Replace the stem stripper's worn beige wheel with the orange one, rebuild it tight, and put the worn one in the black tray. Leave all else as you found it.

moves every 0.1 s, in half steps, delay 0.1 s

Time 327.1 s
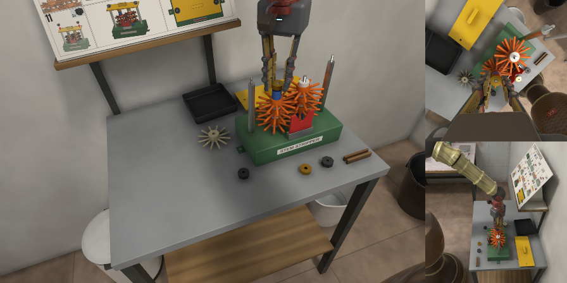C545 R529588380500600500581499442026e552452302

R502498499500614500500
R502498499501610502500
R502498499501598502500
R502496499500584500500
R504496499500576500500
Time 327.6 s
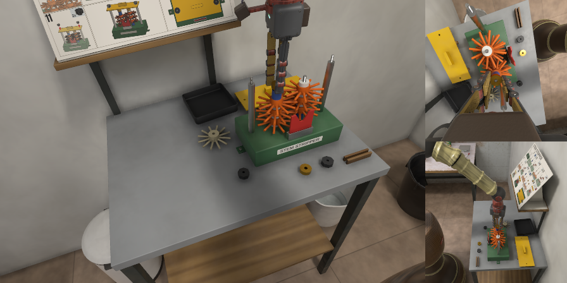C545 R528588379499600500499500400026e552452302

R506496498500576500500
R506496498500578500500
R503496497500578500500
R502496499500574500500
R504496499500570500500
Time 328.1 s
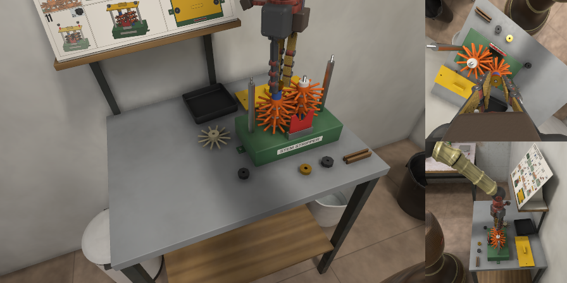C545 R528588380499600500437499422026e552452302

R506496498500546500500
R505496496
R504496494500506500500
hold
R504496494500504500519
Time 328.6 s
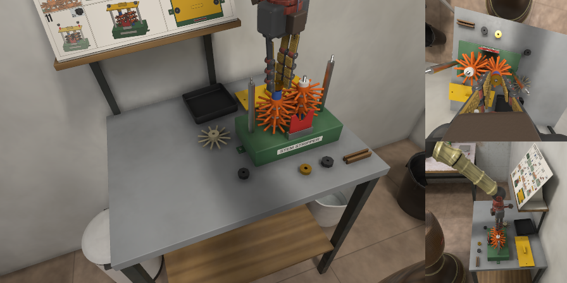C545 R528588380499600500416499446025e552451302

hold
hold
hold
hold
hold
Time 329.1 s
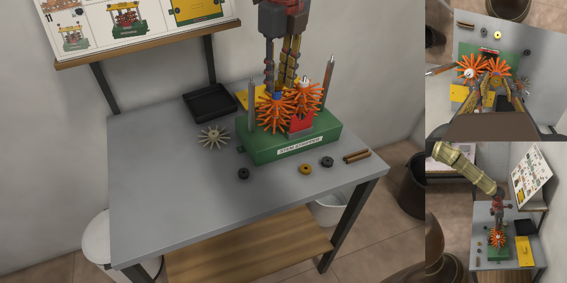C545 R528588380499600500415500447038e552451301

hold
hold
hold
hold
hold
R502472499500486500500
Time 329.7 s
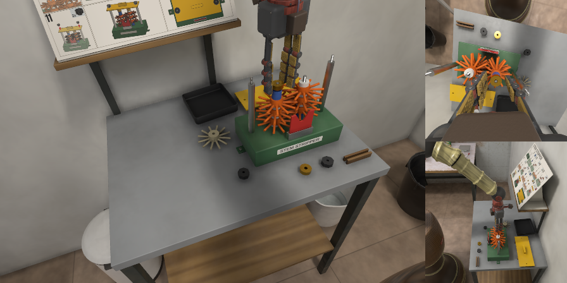C545 R528588380499600500415500447045e552451302

R501444497500468500500
R502424495500434500500
R507422489500404500500
R511430485500392500500
R519444476500394500500
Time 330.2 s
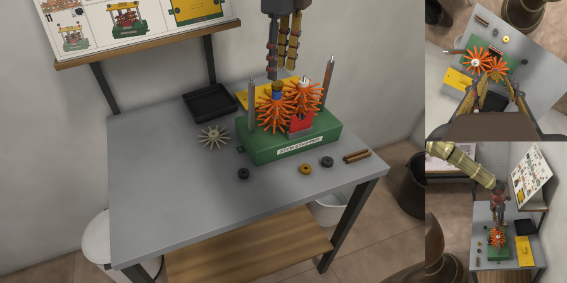C545 R528576379499600500445500417045e554446295

R524476461497396499500
R527504452499396498500
R525532448499390498500
R525546448500384500500
R525554452498382501500
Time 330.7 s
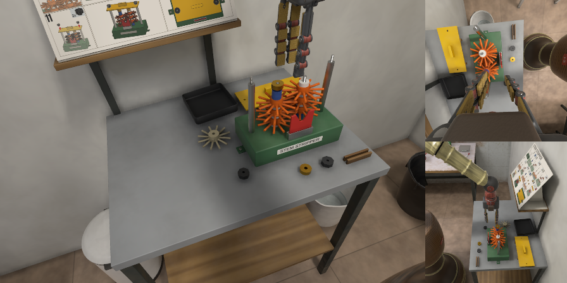C545 R534572369500600500536500407045e557441287

R524554457500382500500
R521556460499382498500
R521556460499380498500
R518558463500380500500
R517562466500382500500
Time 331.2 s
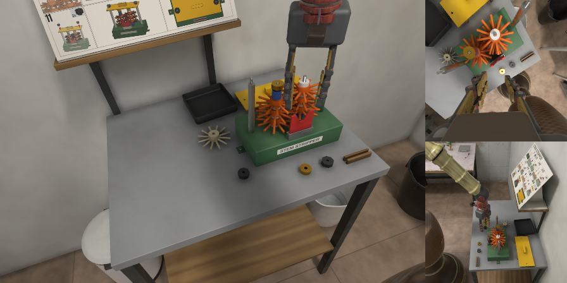C545 R540587358501600500599499486045e558443287

R517564470500382500500
R516566475500380500500
R515568477500380500500
R514570480502382499500
R510572486503382501500
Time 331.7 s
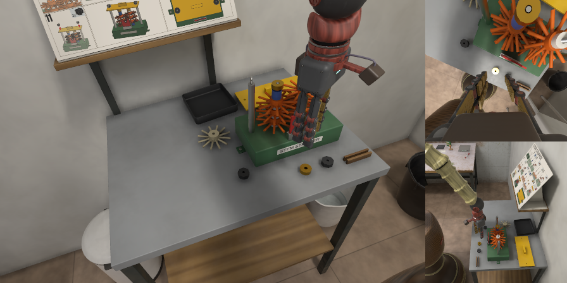C545 R543605352501600500560500580045e557449294

R507570489501384502500
R502562495500402500500
R501550497502428499500
R499528498502460499500
R501508497
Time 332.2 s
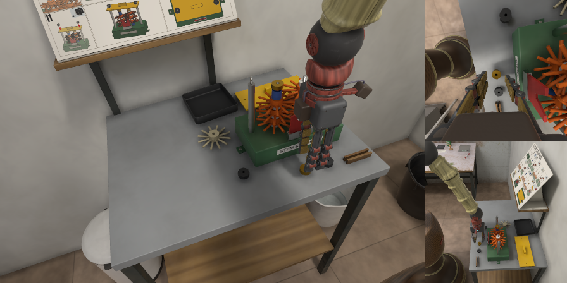C545 R544622351500600500475500597045e555459304

hold
hold
R503516501501518502500
R503536501501532502500
R503542501500526500500
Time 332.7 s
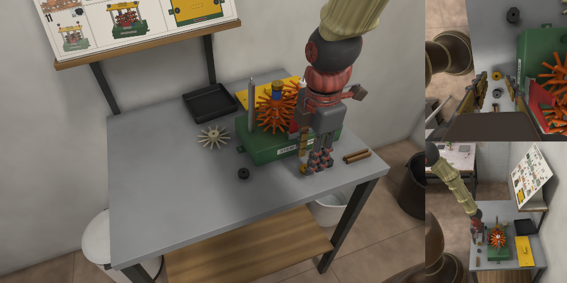C545 R544625351500600501473499596045e555461305

R503532501
R502514499
hold
R501496497
hold
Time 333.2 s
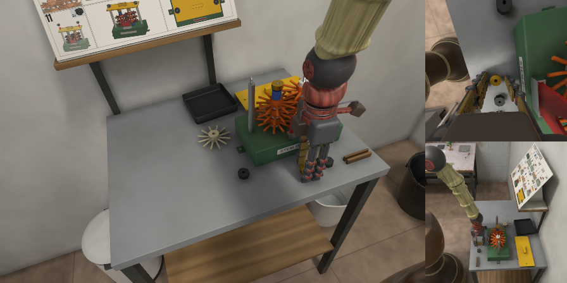C545 R544632351500600501484499599045e554466309

R502498499500500500473
hold
hold
hold
hold
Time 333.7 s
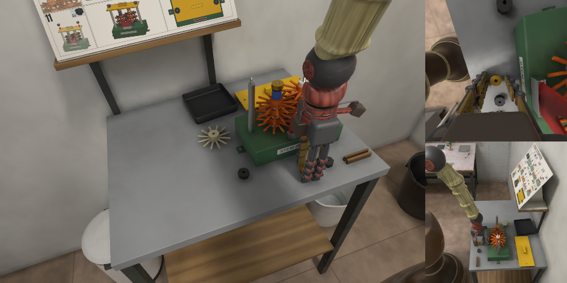C545 R544632351500600501484499599045e553466310

hold
hold
hold
hold
hold
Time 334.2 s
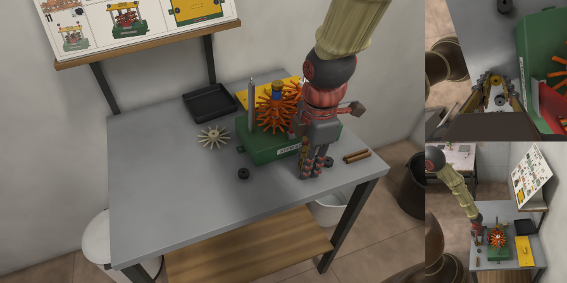C545 R544632351500600501484499599026e553466310

hold
hold
R502494499
R502480499
R502464499
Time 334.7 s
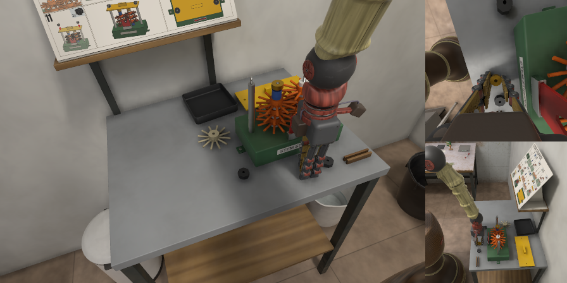C545 R544632351500600501484499599026e553466309

R501458497
R501464497
R501478497
R502490499
hold
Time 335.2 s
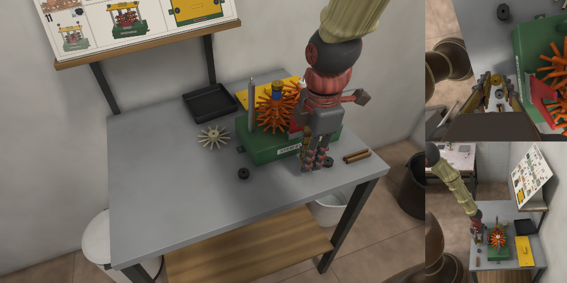C545 R544624351500600501484499599026e555461305

hold
R503466501500490500500
R502434506500478500500
R501404519501466502500
R502396527500460500500
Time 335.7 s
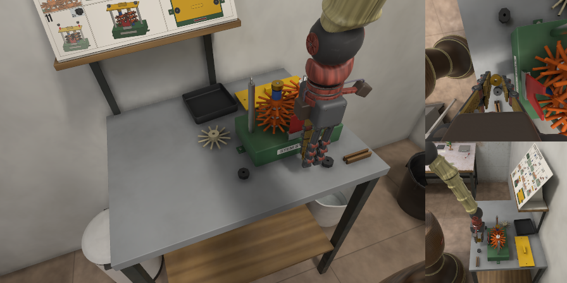C545 R544618352500600501477499597026e556457301

R504394544500458500500
R505398554497456499500
R507402564498456501500
R506408573500456500500
R506412579500458500500
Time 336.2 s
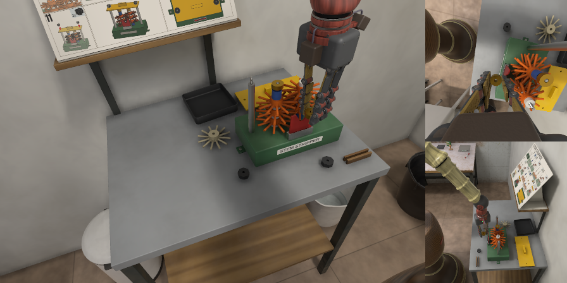C545 R544593363500600501443499582026e559446292

R508420584500458500500
R507438581500462500500
R506466566502468499500
R504502545502474499500
R503528525502480499500
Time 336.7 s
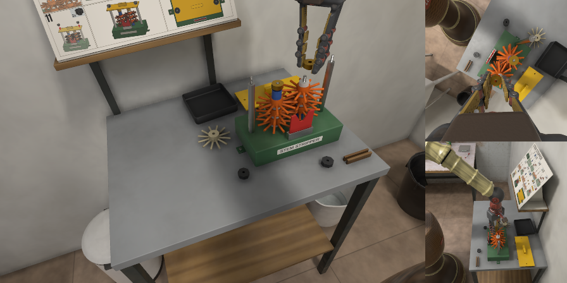C545 R545576383500600500418500557026e560446297

R503536507502488499500
R501526502503494501500
R501510497
hold
hold
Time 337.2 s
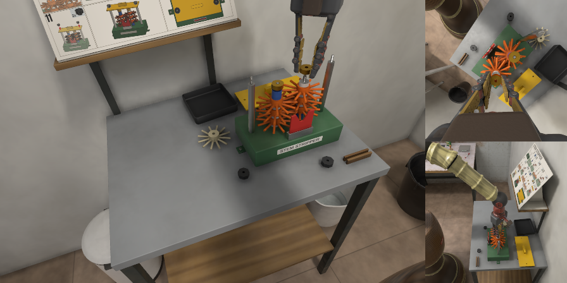C545 R545583387499600501412499548026e560450302

R502498499
R502498499500498500500
R500502500500484500500
R500504500500470500500
R502506499500462500500
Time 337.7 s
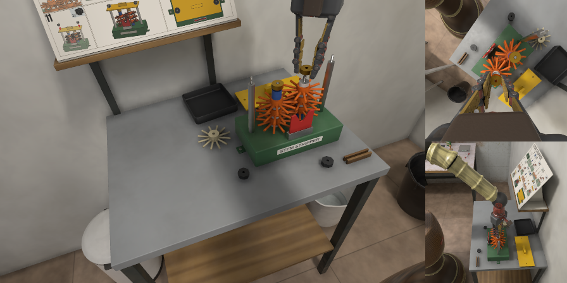C545 R545583387499600501411499545026e560450302

R502506499500462500500
R503506497500462500500
R503506497500464500500
R503506497500476500500
R502502499
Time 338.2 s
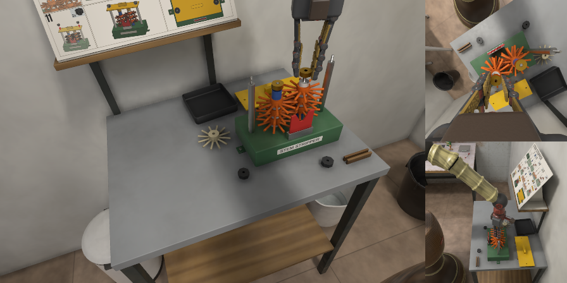C545 R545585386499600500401499513026e560451304

hold
hold
R502500499
R502504499502508499500
R502504499500550500500
R503500501500594500500
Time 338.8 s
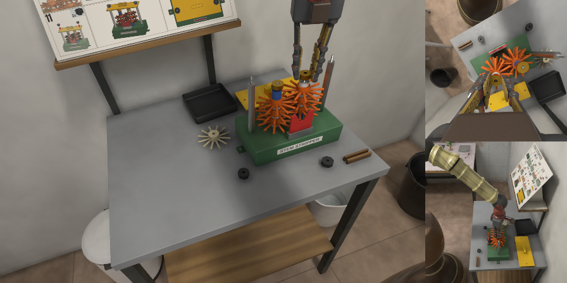C545 R545587386499600501401499511026e559452304

R503498501501620502500
R502498499503624501500
R502498499500626500500
R502500499500626500500
R502500499501626502500
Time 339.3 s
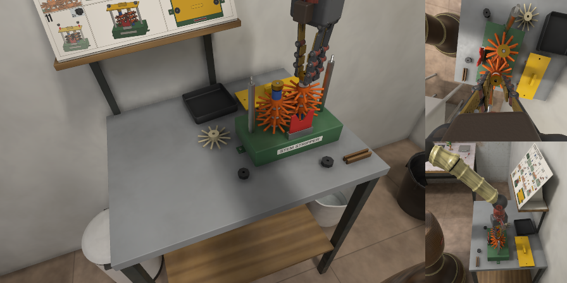C545 R546587387500600501453500588026e559452305

R502500499503624501500
R502500499500624500500
R500498500500626500500
R500500500502626499500
R500500500502626499500
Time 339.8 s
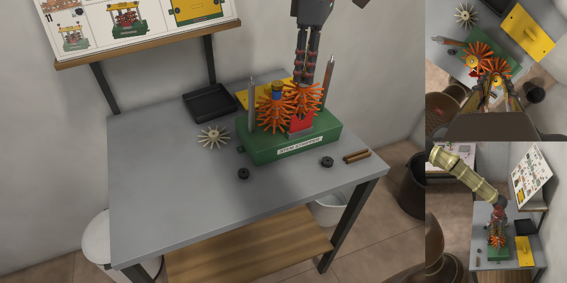C545 R547587386501600500558500581026e559452305

R501500502501626502500
R501498502501624502500
R501498502502624499500
R501498502502626499500
R501500502502626499500
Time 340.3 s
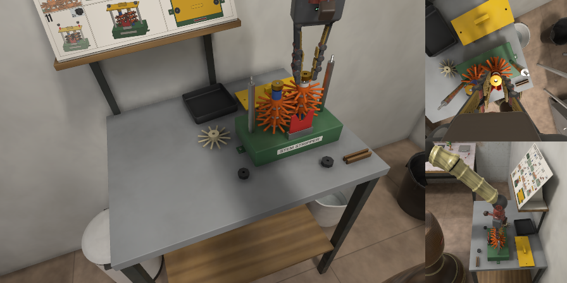C545 R547587385501600499599499484026e559452305

R501500502502626499500
R501498502502624499500
R503498501502624499500
R503498501502626499500
R503500501500626500500
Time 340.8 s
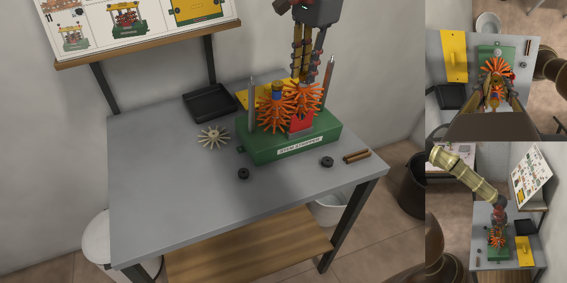C545 R546587385500600499530499404026e559452305

R504500500501626502500
R504500500502624499500
R504500500500624500500
R504500499500616500500
R504500499502576499500
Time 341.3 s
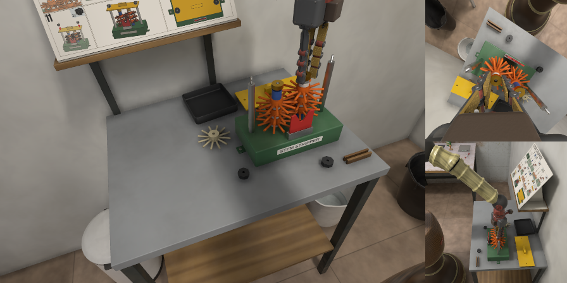C545 R545587386499600500428499431026e559452305

R504500499500532500500
hold
hold
R504500499500498500514
R504500499500498500513
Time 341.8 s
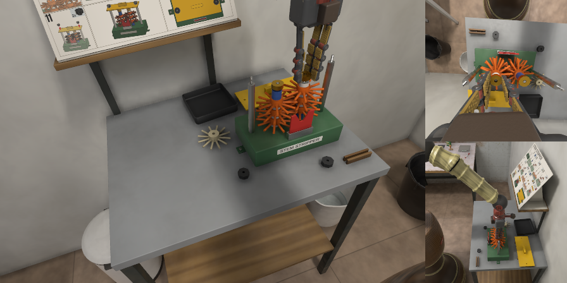C545 R545587386499600500408499460025e559452305

hold
hold
hold
hold
R501496497502492499500
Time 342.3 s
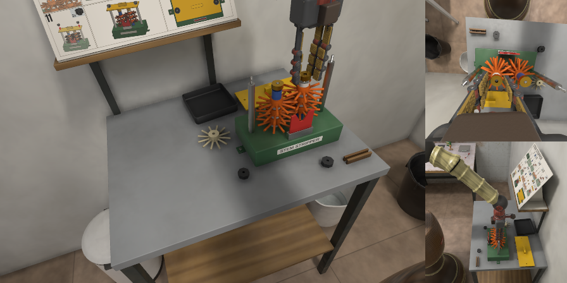C545 R545588386499600500409499459039e559453305

R501496497502452499500
R501496497500408500500
R503496497500384500500
R503496497500378500500
R501496497500376500500
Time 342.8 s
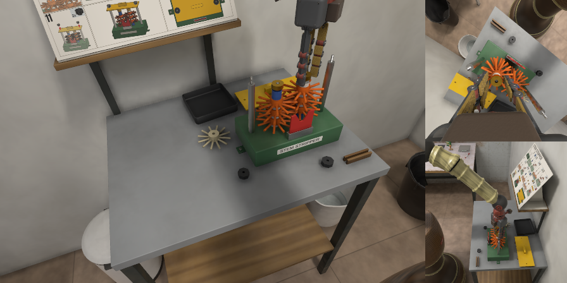C545 R545588385500600500452500412039e559452304

R501496497500378500500
R502496499500378500500
R502496499500378500500
R501496497500378500500
R501496497500378500500
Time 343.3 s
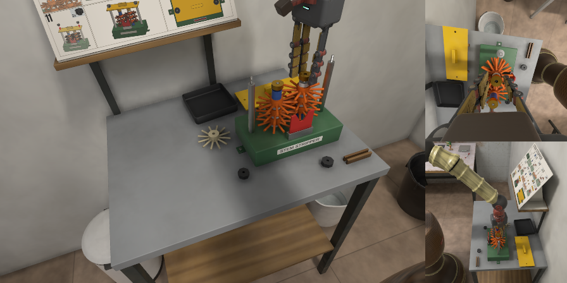C545 R546587385500600500556500417039e560452304

R501496497500378500500
R502496499500378500500
R502498499500378500500
R502496499502378499500
R502496499502378499500
